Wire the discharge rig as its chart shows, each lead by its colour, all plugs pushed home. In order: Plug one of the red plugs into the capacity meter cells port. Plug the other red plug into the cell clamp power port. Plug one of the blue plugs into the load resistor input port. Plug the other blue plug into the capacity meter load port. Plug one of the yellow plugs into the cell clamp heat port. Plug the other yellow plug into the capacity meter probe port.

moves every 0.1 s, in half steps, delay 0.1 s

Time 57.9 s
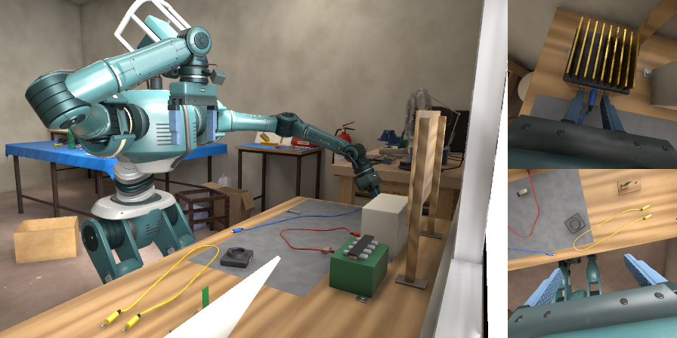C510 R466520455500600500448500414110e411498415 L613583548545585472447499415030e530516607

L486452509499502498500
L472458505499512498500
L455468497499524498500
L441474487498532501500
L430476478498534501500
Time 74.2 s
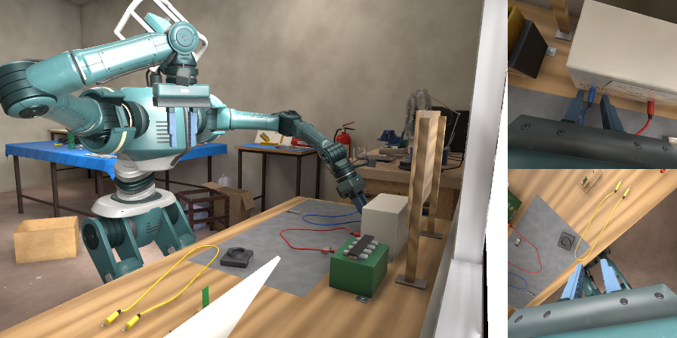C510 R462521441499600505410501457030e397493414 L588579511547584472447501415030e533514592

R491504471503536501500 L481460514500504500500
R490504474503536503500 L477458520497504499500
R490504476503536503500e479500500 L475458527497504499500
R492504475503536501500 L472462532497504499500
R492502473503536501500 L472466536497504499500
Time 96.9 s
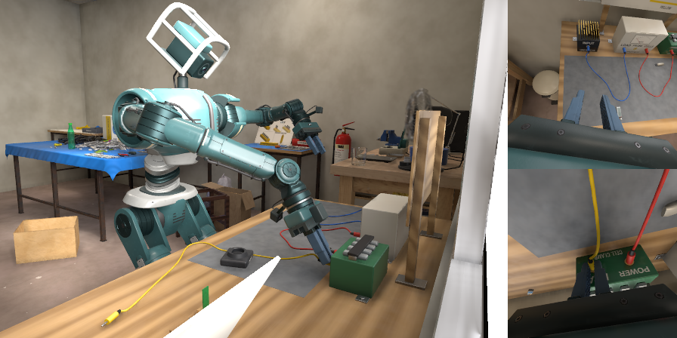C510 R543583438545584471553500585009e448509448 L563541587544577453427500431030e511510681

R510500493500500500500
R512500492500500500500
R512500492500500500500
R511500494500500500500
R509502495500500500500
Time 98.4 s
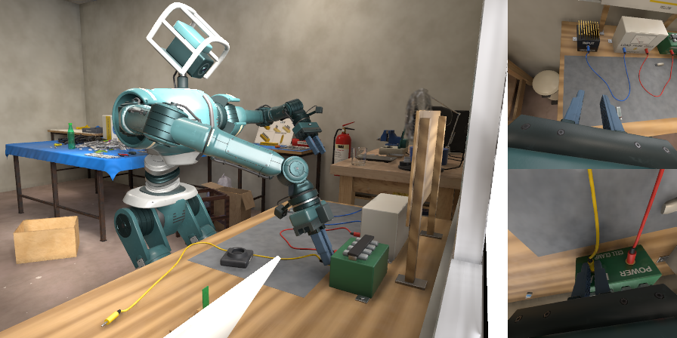C510 R543583437539588474553501585009e451510450 L563541587544577453427500431030e511510681

hold
hold
hold
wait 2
R500502500
hold
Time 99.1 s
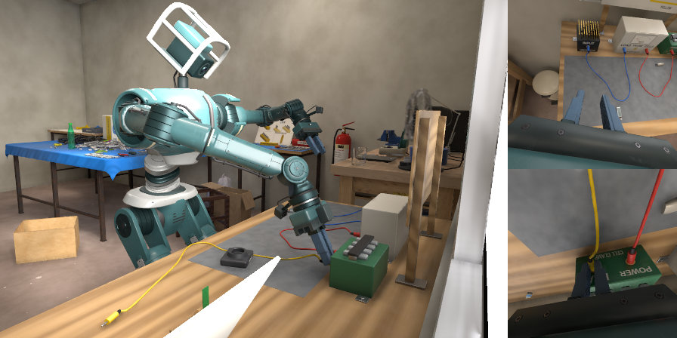C510 R543583437539588474553501585009e451510450 L563541587544577453427500431030e511510681

R498502501
hold
hold
R496502501
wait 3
R500502500501500502521
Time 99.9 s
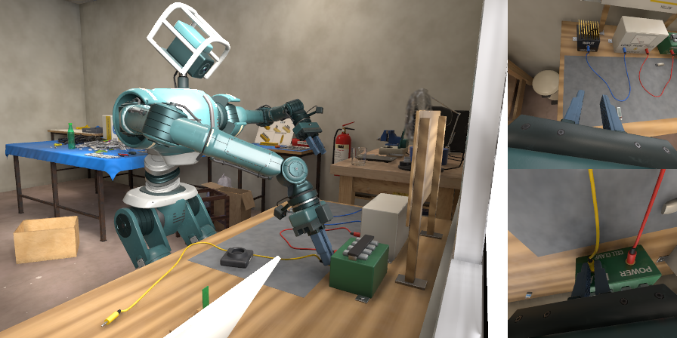C510 R543583437540588474553501585009e451510449 L563541587544577453427500431030e511510681

hold
R501502497
hold
hold
R501498502
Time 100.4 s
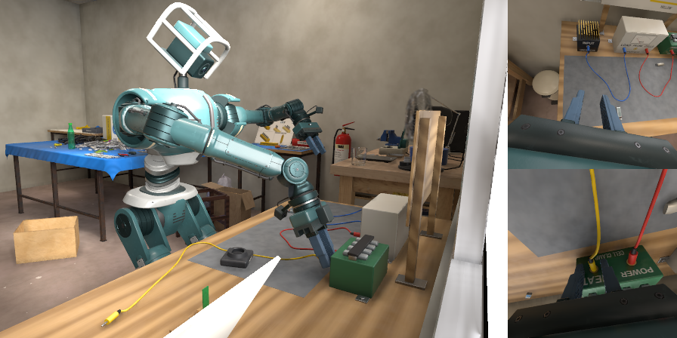C510 R544584437539588474553501585030e451510450 L563541587544577453427500431030e511510681

R499492503
R497482505
R491466505
R483454505500502500500
R467448502499510498500
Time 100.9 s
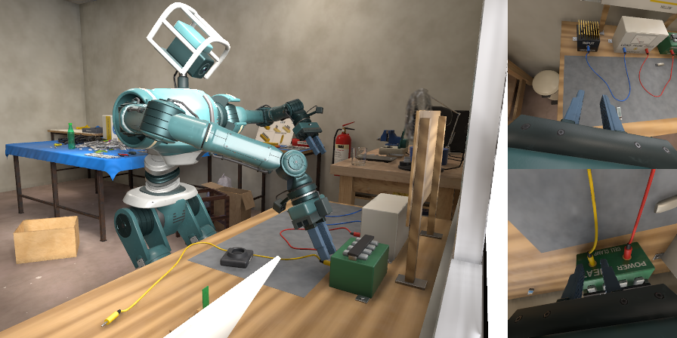C510 R542578438539588474553501585030e450508449 L563541587544577453427500431030e511510681

R451450499499516496500
R431450488497520497500
R416452480497522497500
R406458475499524496500
R403468472499524496500e410482482
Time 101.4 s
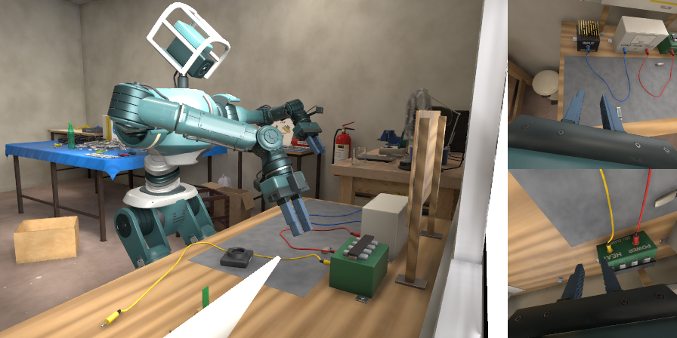C510 R525565435538586466566501575030e435500443 L563541587544577453427500431030e511510681

R405482471497526497500
R406492469497528497500
R409498466497532499500
R409500464498534501500
R408502462498534501500
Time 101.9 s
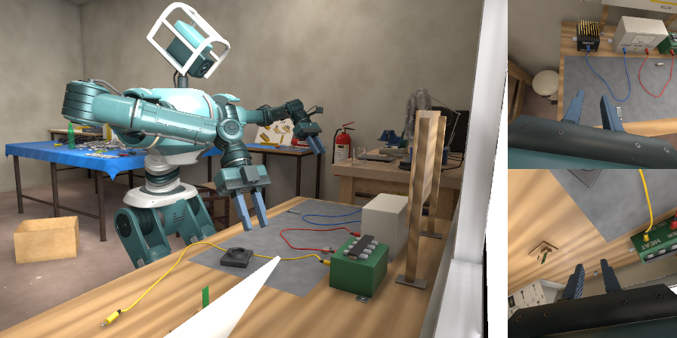C510 R500561427530584455584500555030e413499440 L563541587544577453427500431030e511510681

R406504460498536501500
R409504457498536501500
R410504455496534499500
R413506456496534499500
R415506457498534501500
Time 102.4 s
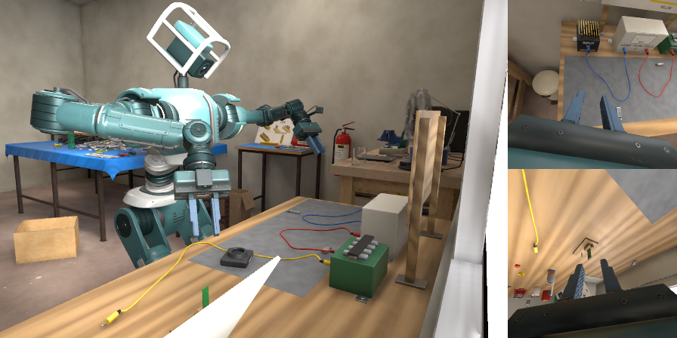C510 R475562415515583445597500525030e395504441 L563541587544577453427500431030e511510681

R419506456498534501500
R422510458498534501500
R424520459498532501500
R428532458500530500500
R432546458500528500500
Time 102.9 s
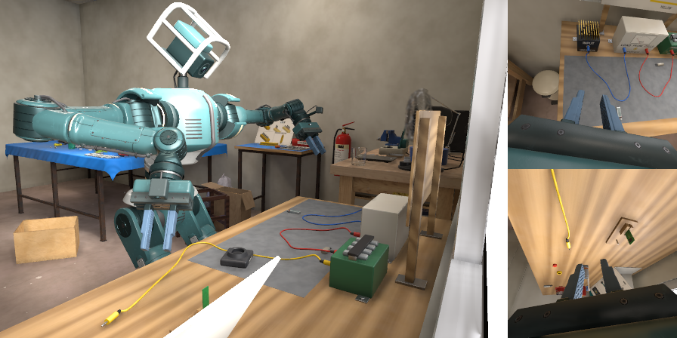C510 R454565404497582443600500495030e383508445 L563541587544577453427500431030e511510681

R439556458500526500500
R449556466500522500500
R460548473500518500500
R476532483500512500500
R488520489500508500500
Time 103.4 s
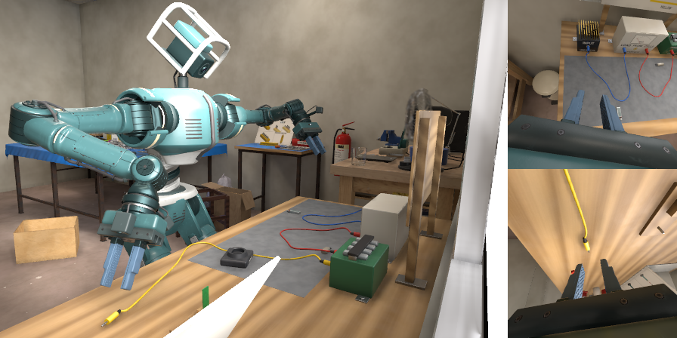C510 R440579394485582445597500474030e380510446 L563541587544577453427500431030e511510681

R496510495
R499502498
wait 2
R500502500
R500504500
R500510500
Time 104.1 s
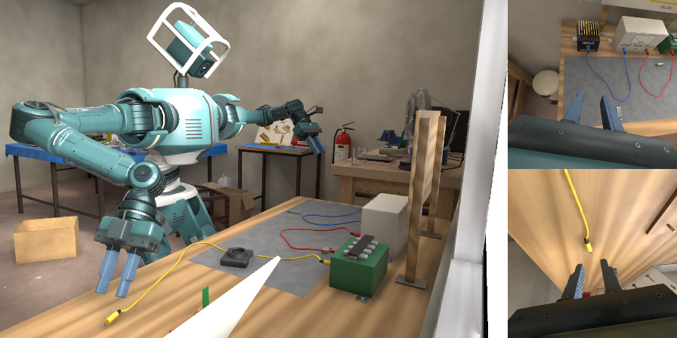C510 R439581393484582445596500472030e381510446 L563541587544577453427500431030e511510681

R498516501
R498522501
R498524501498498501500
R498526501
R500528500
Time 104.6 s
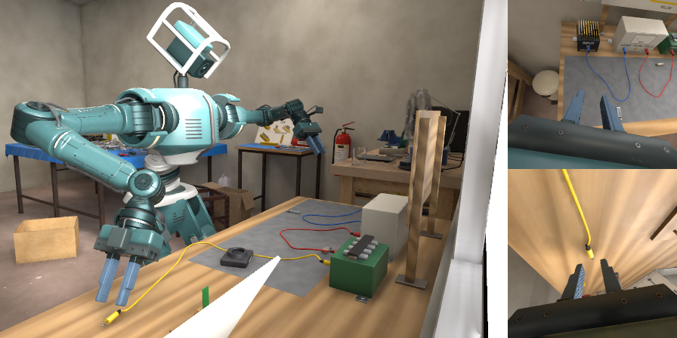C510 R439585393484582445596500472030e382511445 L563541587544577453427500431030e511510681

R500522500
R501516502
R500510500
R500508500500498500500
hold
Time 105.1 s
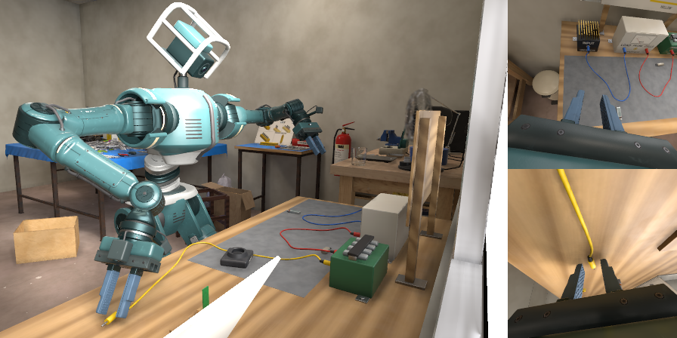C510 R439591394484582444596500473030e384511444 L563541587544577453427500431030e511510681

hold
hold
R500500500500500500470
hold
hold
hold
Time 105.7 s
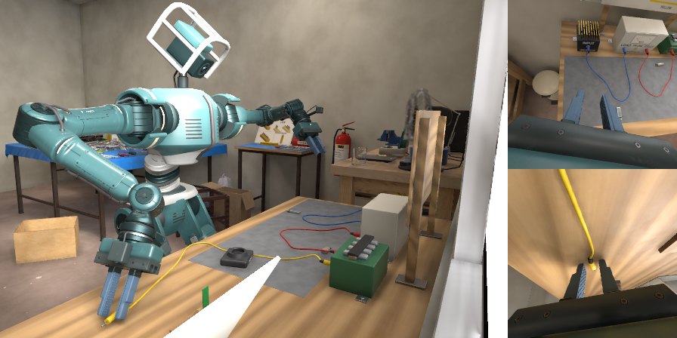C510 R439591394485582444596500474020e384511444 L563541587544577453427500431030e511510681

hold
hold
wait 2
R500492500
R499482503
R499464504498498501500
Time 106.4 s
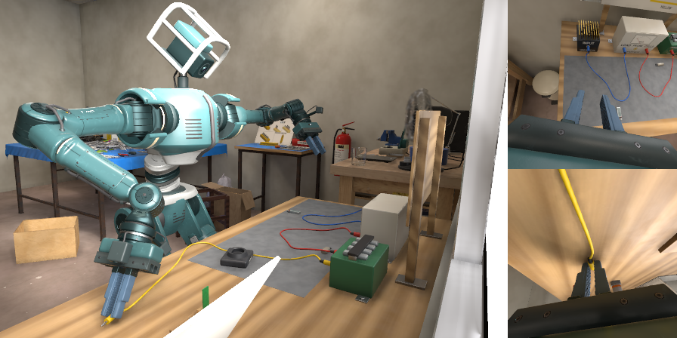C510 R439591394485582444596500474009e383511444 L563541587544577453427500431030e511510681

R502448506
R504428511496496501500
R503418518496496501500
R505414523494494502500
R510416531492490502500
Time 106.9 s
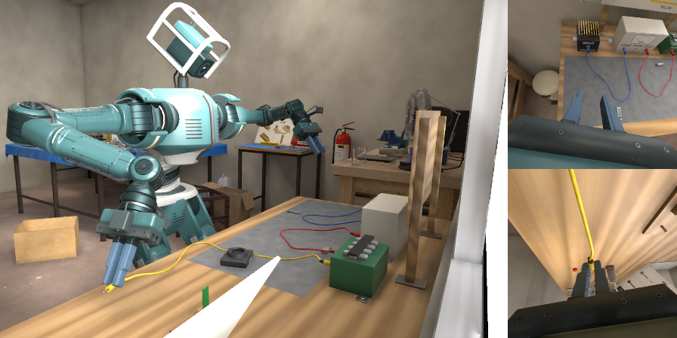C510 R439575396486580442597500476009e377510447 L563541587544577453427500431030e511510681

R516422537490488503500
R522424543492490500500
R526424550492490500500
R528426556492490502500
R531428559490488503500
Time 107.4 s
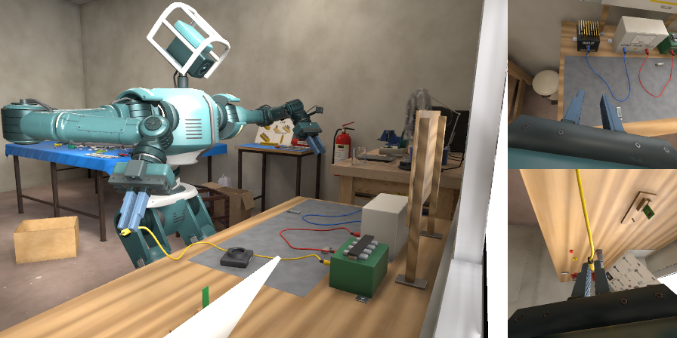C510 R444553407491575435599499486009e374510449 L563541587544577453427500431030e511510681

R534430563492488500500
R536434562492490500500
R538440561492490502500
R541448563492488502500e548470481
R541452563492486500500
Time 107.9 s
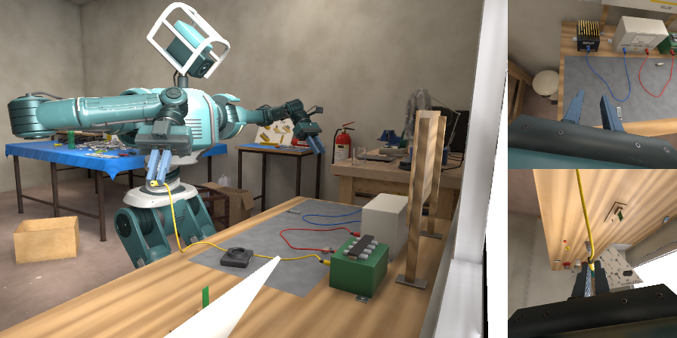C510 R453535424498569428600500497009e382506445 L563541587544577453427500431030e511510681

R541456565494482500500
R546462565497478499500
R550462566497476499500e556458493
R553464567497476499500
R556464571497476499500e566440502
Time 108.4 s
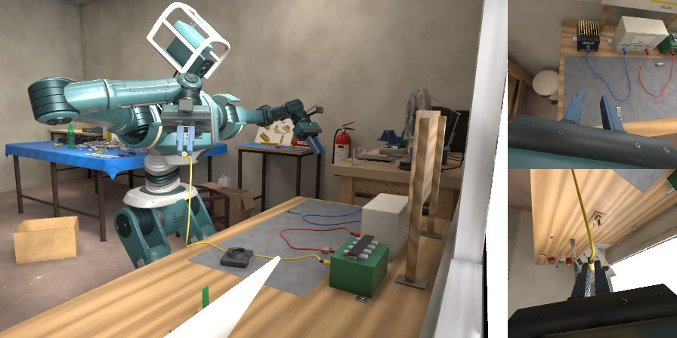C510 R464523442511565425599500515009e396497442 L563541587544577453427500431030e511510681

R561466575498476501500e567422513
R561470575497476499500e563410526
R561478573497476499500e555412535
R563482573499476498500e552410545
R564488570500476500500e552424546
